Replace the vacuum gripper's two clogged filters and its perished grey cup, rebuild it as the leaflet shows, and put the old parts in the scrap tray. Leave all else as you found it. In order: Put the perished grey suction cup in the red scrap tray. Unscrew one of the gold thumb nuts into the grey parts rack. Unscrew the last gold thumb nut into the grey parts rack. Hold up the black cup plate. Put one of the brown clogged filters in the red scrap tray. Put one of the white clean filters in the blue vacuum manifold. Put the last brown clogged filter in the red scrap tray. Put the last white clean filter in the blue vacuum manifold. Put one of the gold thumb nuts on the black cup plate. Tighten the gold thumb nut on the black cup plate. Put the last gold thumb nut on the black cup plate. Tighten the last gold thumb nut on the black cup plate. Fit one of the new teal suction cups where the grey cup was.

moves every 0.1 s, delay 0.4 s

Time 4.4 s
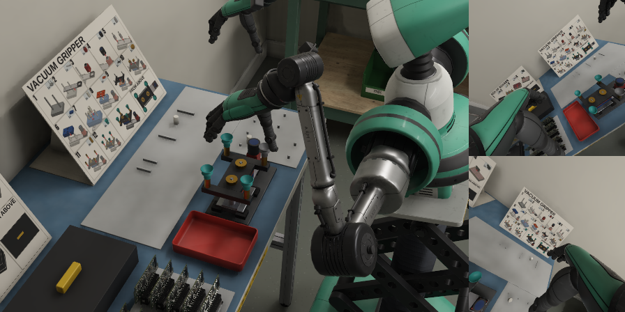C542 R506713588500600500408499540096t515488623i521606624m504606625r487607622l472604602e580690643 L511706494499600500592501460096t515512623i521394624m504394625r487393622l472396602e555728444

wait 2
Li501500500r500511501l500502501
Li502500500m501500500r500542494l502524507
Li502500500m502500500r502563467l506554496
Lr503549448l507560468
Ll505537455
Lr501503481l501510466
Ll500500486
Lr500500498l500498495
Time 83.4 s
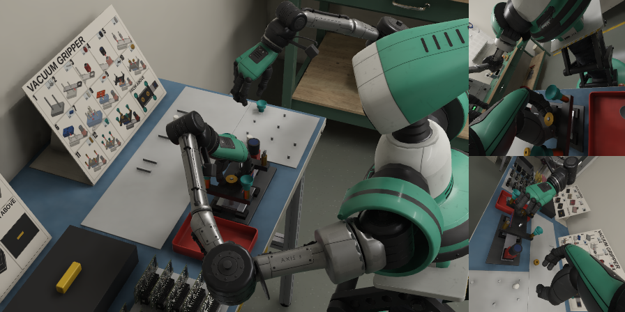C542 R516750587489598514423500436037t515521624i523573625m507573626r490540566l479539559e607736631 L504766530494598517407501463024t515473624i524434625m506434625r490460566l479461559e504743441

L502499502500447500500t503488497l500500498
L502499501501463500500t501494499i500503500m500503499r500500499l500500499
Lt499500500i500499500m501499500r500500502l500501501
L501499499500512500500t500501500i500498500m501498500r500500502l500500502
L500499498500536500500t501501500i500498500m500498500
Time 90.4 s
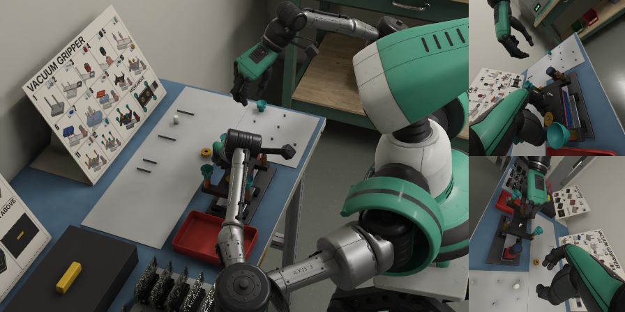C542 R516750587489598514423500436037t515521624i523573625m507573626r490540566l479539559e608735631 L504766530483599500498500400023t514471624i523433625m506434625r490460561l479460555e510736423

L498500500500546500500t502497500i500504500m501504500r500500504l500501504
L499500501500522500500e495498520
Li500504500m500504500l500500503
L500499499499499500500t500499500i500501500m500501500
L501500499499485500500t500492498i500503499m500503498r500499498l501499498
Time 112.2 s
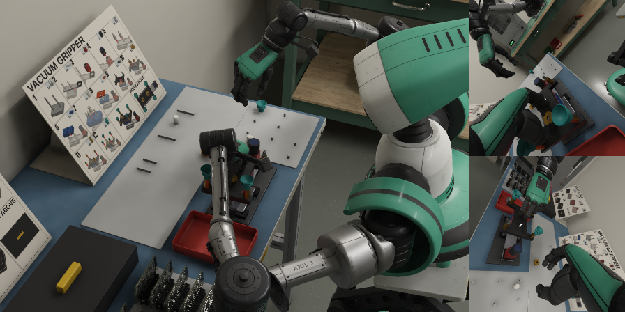C542 R516750587489598514423500436037t515521624i523573625m507573626r490540566l479539559e608735631 L504766529484599505470499405020t514468623i524434625m506434625r490460561l479461555e509732424

Lt500501500i500498500m500498500r500500501
Lt500501500i500497500m500497500
Lt500502500m500498500
Lt500501500i500499500m500499500
L500500499500515500500t501502500r500500501l501500501
L500500498500535500500t501503500r500500502l500500502
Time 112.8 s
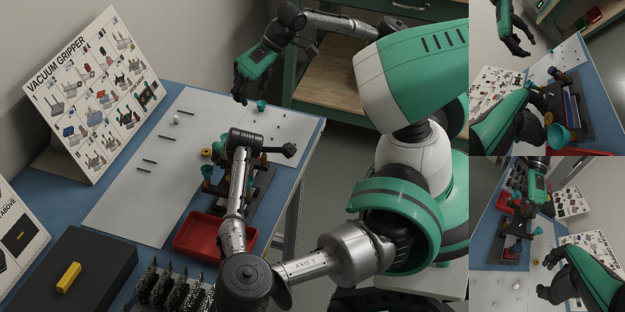C542 R516750587489598514423500436037t515521624i523573625m507573626r490540566l479539559e608735631 L504766529483599499508501400024t513471624i524432625m506432625r490459562l479460555e510728422

L499500499501547500500
L498500499501552500500t501502500m500499500r500500502l500500502e492520518
L498499499501554500500
L499500500500557499500r500500502l500500502
L499499501500552499500t500498501i500503501m500503501
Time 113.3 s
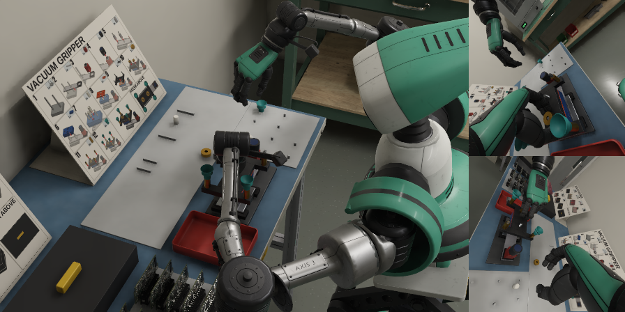C542 R516750587489598514423500436037t515521624i523573625m507573626r490540566l479539559e608735631 L504766529483598504475500403029t514474624i524430625m506431625r490459563l479461557e510730422

L499500501500530499500t500497501i500504501m500504501
L500500500i500505500m500505500
L501500499499499500500i500502499m500502499
L501499499499491501500t500496499i499504499m500502499
L501500499499470501500t501491497i499505498m500504498r500500497l501500497e506495473
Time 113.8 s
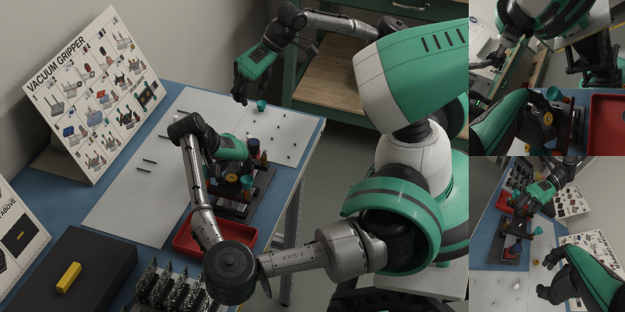C542 R516750587489598514423501436037t515521624i523573625m507573626r490540566l479539559e608735631 L503766530494598517407501464028t515474624i524432626m506431625r490459566l478461559e505737438

L501500500500451500500i499505499
L501499500500444500500t501491497i499506498m500505498
L502499500500444500500t501490497i499507498m499506498r499500497l501500498
L502500501500446500500t501489497i499508498m499508497l500500498e508484481
L501500501500449500500i499507498m500507497r500500498
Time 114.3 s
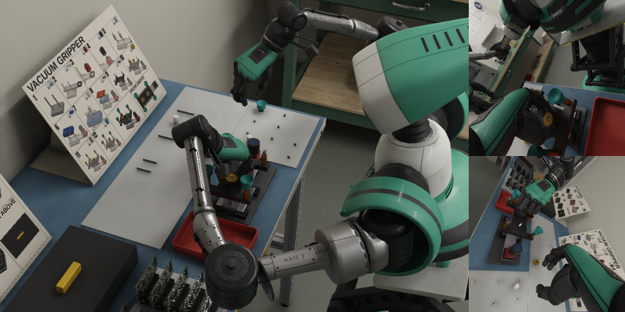C542 R516750587489598514423500436037t515521624i523573625m507573626r490540566l479539559e608736631 L504766530490599514420500440021t515470624i524435625m507434625r491459564l479461558e505737435

L500499500501466500500t501495499i500503499m500503499r500500501l501500500
L500499499501488500500t501500500i500499500m500499500l500500501
L500500498500515500500t500501500i500498500m500498500r500500502
L499500498500537500500t500502500i500498500m500498500l500500501
L499500498501549500500t500502500i500498500m500498500
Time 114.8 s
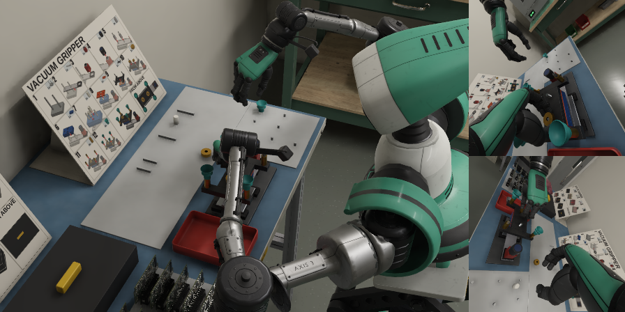C542 R516750587489598514423500436037t515521624i523573625m507573626r490540566l479539559e607736631 L504766530483599499504500400020t515470623i524436625m506434624r490460561l479461555e510731423

L498499499501553500500
L498499500501555500500i499500500e489508529
L498499500501557500500
L499499500501550500500t500498501i500504500m500504500r500500503l500500503
L500500501500527500500
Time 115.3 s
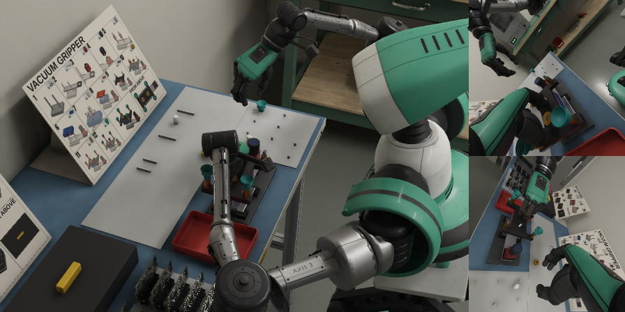C542 R516750587489598514423500436037t515521624i523573625m507573626r490540566l479539559e607736631 L504766529485599508455500411026t515472624i524431625m506431625r490460563l479461556e509733423

Lt500497500i500499500m500504500
L500500499499499500500t500499500i500501500m501500500
L501500499499489500500t501493498i499505499m500502499r500500499l500500499
L501500500499468500500t501487496i499508498m500506498r500500497l501500497e507495472
L502500500499450500500t502485495i499508498m499507497
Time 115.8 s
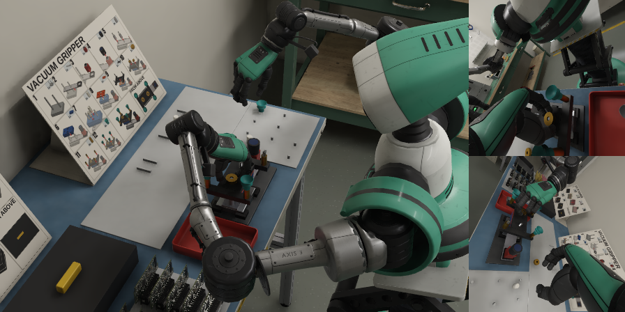C542 R516750587489598514423500436037t515521624i523573625m507573626r490540566l479539559e608735631 L503766530494598517406501466023t515471624i524433625m506433625r490460566l479461559e504737439

L503500499500444500500r500500497l501499497
L503500500500445500500t503485496i499509498m500507498r500500497
L502500501500447500500t503486496m500507498r500500497l500500498
L502500501501450500500t503489497i499507498m500506498l500500498e504485492
L501500501501468500500t501495499i499502499m500502499r500500501l501500500
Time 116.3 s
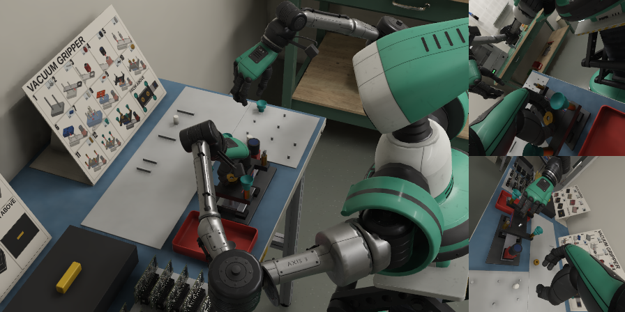C542 R516750587489598514423500436037t515521624i523573625m507573626r490540566l479539559e608735631 L503766529487599510436500423020t514469623i524434625m506435624r490460563l479460557e507735430

L501500500500491500500t500500499i500499500m500499500l500500501
L500500499500517500500t500501500i500498500m500498500
L500500498500538500500t500501500i500498500m500498500l500500501
L499499498501549500500t500502500i500498500m500498500
L499499499501553500500m500498500
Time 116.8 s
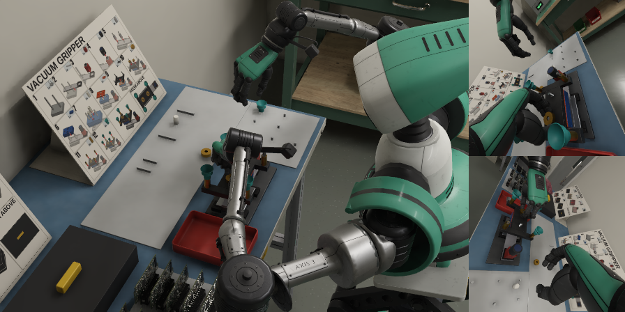C542 R516750587489598514423500436037t515521624i523573625m507573626r490540566l479539559e608735631 L504766530484599499508501400021t513470624i524434625m506434624r491460561l479460554e510729422

L498499500501555500500e488509530
L498500500501558500500t500502500r500500501
L498499500501548500500t502498501i500505500m500504501r500500504l500501504
L499499501500524500500
Li500505500m500505500
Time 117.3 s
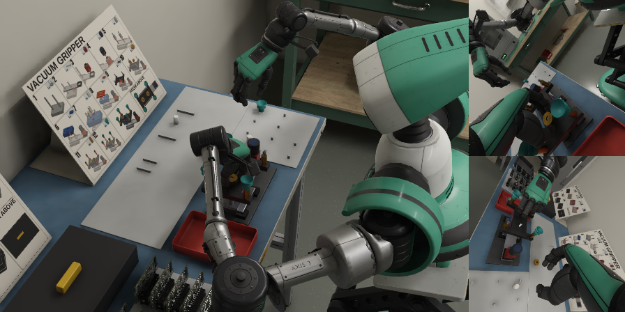C542 R516750587489598514423500436037t515521624i523573625m507573626r490540566l479539559e608735631 L504766529487599511437500423027t513472624i524431625m506431625r490460562l479460556e508734426

Lt500498499i499501499m500501499
L500500499499487500500t500492498i499503499m500503498r500500499l500500499
L501501500499465500500t501488497i499504499m500504498r500500497l501500497e508495468
L502500500500449501500t501490497i499505499m500505498
L502500500500446500500t501489496i499506498m500506498r500500497l501499497
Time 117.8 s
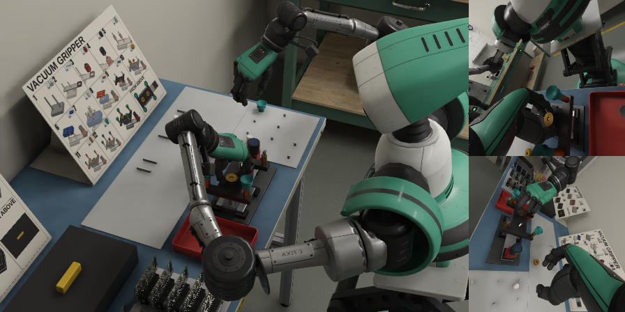C542 R516750587489598514423500436037t515521624i523573625m507573626r490540566l479539559e607735631 L504765530495598517406501466023t515472625i524435626m506434626r490460566l479461559e504736439

L502500500500447500500t502487496i499507498m500507498r500500497
L501500501500449500500t502486496i499507498m500508497l500500498
L501500501500452500500t502489497i499506499m500507498r500500498l500500498e503485494
L501500501500468500500t501495499i500502500m500503500r499500500l500500499
L500500500t499500500i500499500m500499500r500500501l500500501
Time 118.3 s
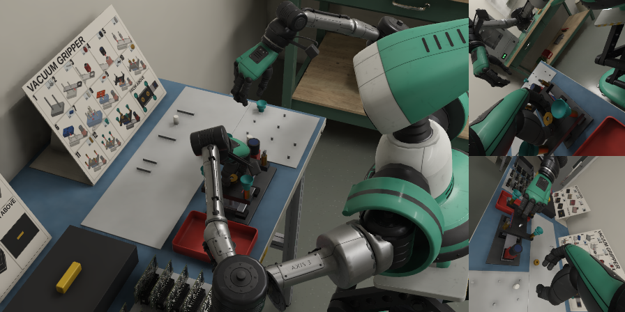C542 R516750587489598514423500436037t515521624i523573625m507573626r490540566l479539559e608735631 L504766529485599508454500411020t514469623i524435625m506433625r491460562l479460556e508733426

Lt500501500m500499500
Lt500501500i500498500m500498500
Lt500502500i500498500m500498500
hold
L500500500500501500500
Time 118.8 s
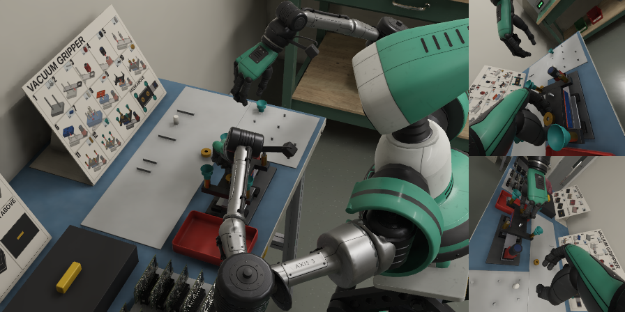C542 R516750587489598514423500436037t515521624i523573625m507573626r490540566l479539559e607736631 L504765530484599499509501400022t514470624i524434625m507433625r490460561l479460555e510728422

L500500499500517500500
L499499499500537500500t501502500r500500501l500500501
L498499499501548500500t501503500i500499500r500500502l500500502
L498499500501552500500l500501502e492520519
L498500500501555500500r500500502l500500502
L499500500501558499500
L499499500501550499500t500497500i500504500m500504500r499500503l500500502
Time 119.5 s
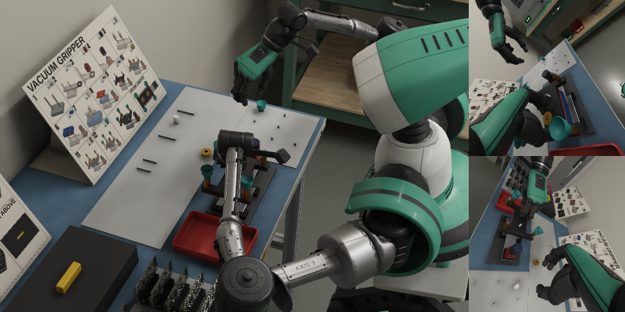C542 R516750587489598514423500436037t515521624i523573625m507573626r490540566l479539559e607736631 L504766529483599503482500402027t514473624i524432625m507430625r491460562l479460555e510730422

L500499501500527500500m500505500
L500500500i500504500m500505500
L500500499499499500500t500497501i499499500m500504500
L500500499500489500500m500501500e502497490
L501501499499468500500t501498500i499503500m500502499r500500499
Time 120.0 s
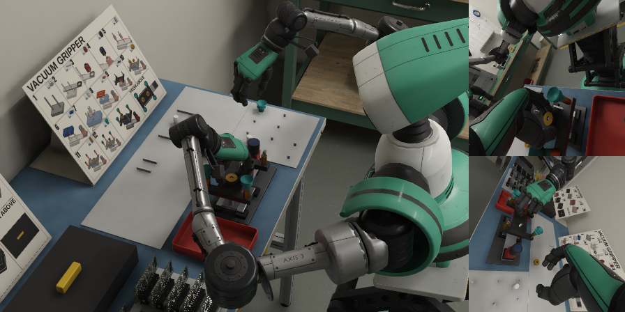C542 R516750587489598514423501436037t515521624i523573625m507573626r490540566l479539559e608735631 L503765530494598517408501460028t515475624i524432625m507431625r490460565l478461558e505738438

L502500499499450500500t501492497i499507499m499505498r500500497l501500498
L503499499500444500500t502486495i499510498m499509496e513489461
L502499500500444500500t502486495r500500497l501499497
L502499501500446500500t502485496i499509498m500511497r500500497
L502499501501450500500t502488497i499508498m500508498
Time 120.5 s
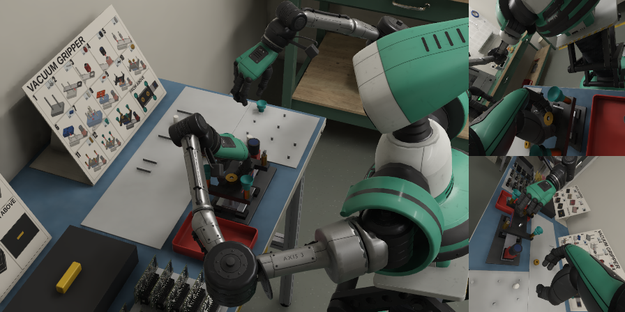C542 R516750587489598514423500436037t515521624i523573625m507573626r490540566l479539559e608735631 L503766530491599515415500447023t515471625i523433625m507434626r490460566l478461559e505737435

L501499500501468500500t501495499i500503499m500503499r500500501l500501500
L501499499501491500500t500500499i500499500m500499500l500501501
L500499499500517500500t500501500i500498500m500498500
L500499498500538500500t500501500i500498500m500498500l500500501
L499500498501549500500t500502500i500498500m500498499e496508509
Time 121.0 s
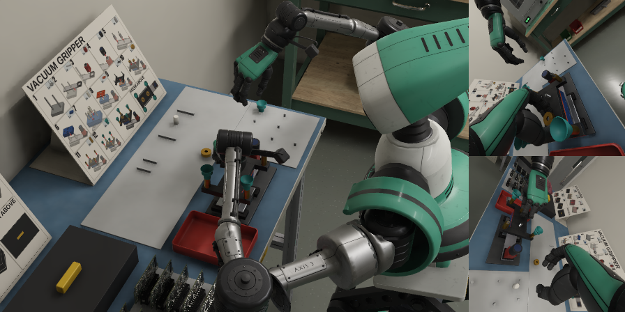C542 R516750587489598514423500436037t515521624i523573625m507573626r490540566l479539559e607736631 L504766530483599500499500400020t514470624i524435626m506436626r490460562l479460556e510731422

L498499499501553500500t500502500i500498500m500497499
L498499500501555500500
L498499500501558500500
L499500500501548500500t501497501i500506500m500504501r500500503l501500502e490503538
L500500501500524500500
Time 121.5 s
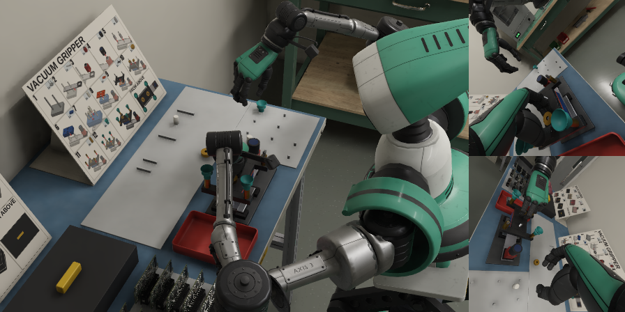C542 R516750587489598514423500436037t515521624i523573625m507573626r490540566l479539559e607736631 L504766529485599507462500407026t514472624i524431626m506432626r490460563l478461557e509733423

L500499500t501497500m500505500
L500500499500499501500i499503499m500501499
L500500499500487500500t501493498i499505498m500502498r500499498l500500499
L501500499499465500500t501489497i499506498m500504498r500500497l500500497
L501500500499449500500t502488497i499507498m500506498r500500497
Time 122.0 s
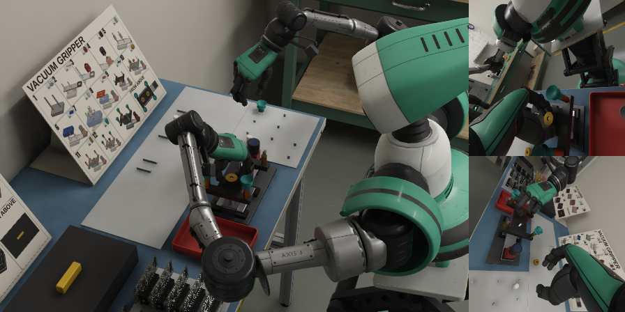C542 R516750587489598514423500436037t515521624i523573625m507573626r490540566l479539559e607735631 L503765530495598517406501466024t515472624i524433626m506433626r490460566l479461559e504737439

L502500500500444500500t502488497i499508498r500500497l501500497e513488463
L502500500500444500500t502486496i498509498m500507498r500500497
L501500501500447500500r500500497l501499498
L501500501500452500500t502490497i499507498m500506498
L500500501500470500500t501496499i500502499m500502499r500500501l500500501
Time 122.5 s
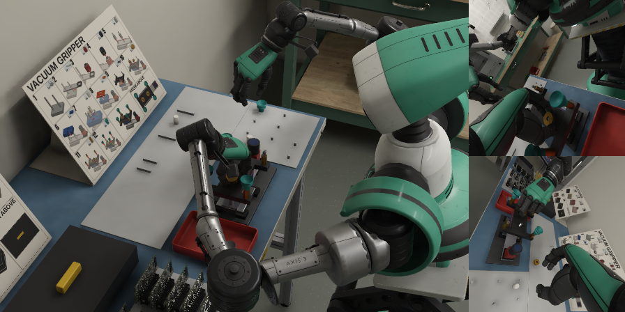C542 R516750587489598514423500436037t515521624i523573625m507573626r490540566l479539559e608735631 L504766530488599512430500429020t514469624i524435625m506434625r490460563l479461557e507736430

L500500500500494500500t500501500i500499500m500499500
L500500499500520501500t500501500i500498500m500498500
L499500498501540501500t500501500i500498500m500498500
L498500498501550500500t500502500i500498500m500497500e496509508
L498499499501553500500t500503500i500497500m500497500
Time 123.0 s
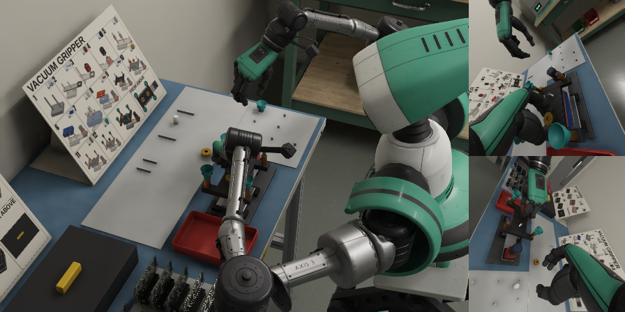C542 R516750587489598514423500436037t515521624i523573625m507573626r490540566l479539559e607736631 L504765530484599499508500400020t514470624i524435625m506434625r490460560l479460555e510730423

L498499500501555500500m500498500
L498499500501558500500m500501500
L499499501500546499500t501496500i499506500m500504500r500500504l500501504e489503539
L500499501500523499500i499506500m500504500
L501499500500505500500i500506500m500504500
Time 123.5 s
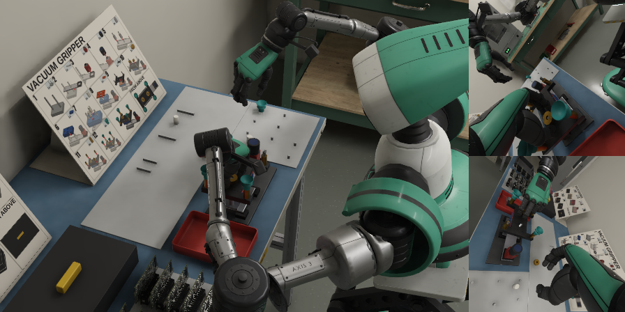C542 R516750587489598514423500436037t515521624i523573625m507573626r490540566l479539559e607736631 L503766529486598510443500418027t514472624i524431626m506430625r490460562l479460556e508734426

L501499499t500502500i500501499m500504500
L501500499499485500500t501495499i499504499m500502500
L501500500499463500500t502488497i499507498m500503498r500500497l501500498
L502500500499448500500t502487496m500503498e512491461
L502500500500445500500t502487496i499507498m500505498r500500497l501500497
